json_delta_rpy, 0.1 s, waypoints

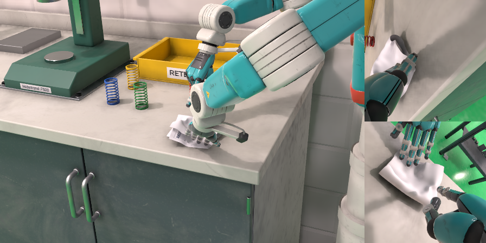R 370 37 912, -7 -19 -98, 34 92 -20, 0, tips 21 55 58, 17 91 68, 3 27 42, -7 24 39, -14 25 36. L 318 209 855, 24 26 -93, -28 94 19, 19, tips 37 -69 49, 16 -94 65, 1 -100 68, -11 -97 63, -26 -82 55. Camera 6 912 1324, 39 -80 -45, -91 -42 -4

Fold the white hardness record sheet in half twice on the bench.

{"right": {"position": {"x": -12.4, "y": -40.6, "z": -6.7}, "rotation": {"roll": -0.1, "pitch": 0.3, "yaw": 16.5}, "thumb": {"thumb_x": -0.3, "thumb_y": -0.2, "thumb_z": -0.7}, "index": {"index_x": 0.0, "index_y": 0.4, "index_z": -0.3}, "middle": {"middle_x": 0.0, "middle_y": 0.3, "middle_z": -0.4}, "ring": {"ring_x": 0.7, "ring_y": -0.2, "ring_z": 0.5}, "little": {"little_x": 0.7, "little_y": -0.9, "little_z": 0.4}}, "left": {"position": {"x": -33.3, "y": -27.4, "z": -4.2}, "rotation": {"roll": 1.7, "pitch": 1.1, "yaw": -13.0}, "grip": 0.07, "thumb": {"thumb_x": -0.6, "thumb_y": 0.6, "thumb_z": 0.9}, "index": {"index_x": 6.1, "index_y": 6.3, "index_z": 6.2}, "middle": {"middle_x": 7.4, "middle_y": 3.0, "middle_z": 3.8}, "ring": {"ring_x": 0.1, "ring_y": 0.2, "ring_z": 0.4}, "little": {"little_x": -0.3, "little_y": 0.2, "little_z": 0.6}}}
